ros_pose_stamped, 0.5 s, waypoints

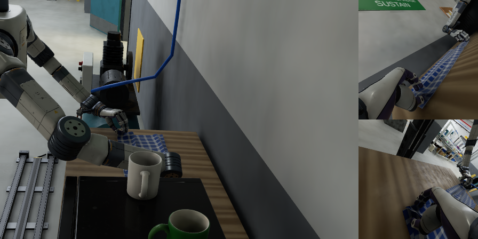R 529 -306 18, 2 0 -100, -65 76 -2, 34, tips 15 22 124, 24 71 125, 6 71 125, -10 41 65, -21 39 59. L 511 285 27, 52 -48 -71, -52 49 -70, 17, tips 15 -31 124, 24 -63 125, 7 -63 126, -10 -40 65, -21 -39 59. Base. Camera 337 -1546 860, 21 90 -38, 98 -18 12
right_pose: {position: {x: 0.5293, y: -0.3056, z: 0.0179}, orientation: {x: -0.349, y: 0.937, z: -0.006, w: 0.010}}
right_gripper: {position: 0.0335}
right_thumb: {thumb_x: 0.0153, thumb_y: 0.0224, thumb_z: 0.1239}
right_index: {index_x: 0.0239, index_y: 0.0706, index_z: 0.1249}
right_middle: {middle_x: 0.0063, middle_y: 0.0712, middle_z: 0.1251}
right_ring: {ring_x: -0.0099, ring_y: 0.0408, ring_z: 0.0650}
right_little: {little_x: -0.0213, little_y: 0.0387, little_z: 0.0589}
left_pose: {position: {x: 0.5113, y: 0.2852, z: 0.0273}, orientation: {x: -0.367, y: 0.849, z: -0.348, w: 0.154}}
left_gripper: {position: 0.0167}
left_thumb: {thumb_x: 0.0147, thumb_y: -0.0311, thumb_z: 0.1243}
left_index: {index_x: 0.0238, index_y: -0.0627, index_z: 0.1254}
left_middle: {middle_x: 0.0068, middle_y: -0.0628, middle_z: 0.1255}
left_ring: {ring_x: -0.0101, ring_y: -0.0403, ring_z: 0.0646}
left_little: {little_x: -0.0215, little_y: -0.0386, little_z: 0.0588}
base: {forward: 0.0000, left: 0.0000, turn_left: 0.000}

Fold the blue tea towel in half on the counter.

right_pose: {position: {x: 0.5284, y: -0.3065, z: 0.0359}, orientation: {x: -0.349, y: 0.937, z: -0.006, w: 0.010}}
right_gripper: {position: 0.0347}
right_thumb: {thumb_x: 0.0155, thumb_y: 0.0220, thumb_z: 0.1240}
right_index: {index_x: 0.0238, index_y: 0.0715, index_z: 0.1248}
right_middle: {middle_x: 0.0063, middle_y: 0.0720, middle_z: 0.1250}
right_ring: {ring_x: -0.0099, ring_y: 0.0407, ring_z: 0.0656}
right_little: {little_x: -0.0210, little_y: 0.0388, little_z: 0.0593}
left_pose: {position: {x: 0.4985, y: 0.2963, z: 0.0324}, orientation: {x: -0.367, y: 0.849, z: -0.348, w: 0.154}}
left_gripper: {position: 0.0161}
left_thumb: {thumb_x: 0.0147, thumb_y: -0.0310, thumb_z: 0.1242}
left_index: {index_x: 0.0242, index_y: -0.0622, index_z: 0.1254}
left_middle: {middle_x: 0.0062, middle_y: -0.0624, middle_z: 0.1250}
left_ring: {ring_x: -0.0101, ring_y: -0.0404, ring_z: 0.0664}
left_little: {little_x: -0.0212, little_y: -0.0388, little_z: 0.0592}
base: {forward: 0.0000, left: 0.0001, turn_left: 0.000}
